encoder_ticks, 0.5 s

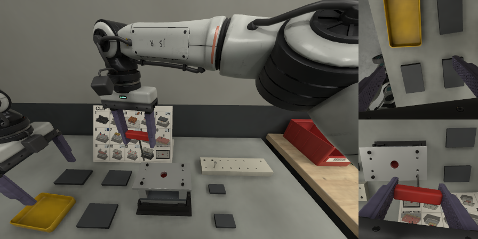R joints 122 -14 -103 54 -53 92 76, 444 120 279, 0 0 -100, 20 98 0, 75. L joints 133 75 -124 110 -78 93 -60, 393 394 179, 0 0 -100, 100 -4 0, 128. Torso joints 394. Base. Camera 160 -1 527, 86 -1 -51, -1 -100 0
3439,1884,871,2657,1450,3100,2918,75,3557,2902,635,3298,1161,3109,1364,128,394,0,0,2048

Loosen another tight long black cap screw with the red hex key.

3392,1876,934,2609,1369,3144,3540,65,3557,2902,635,3298,1161,3109,1364,128,394,0,0,2048
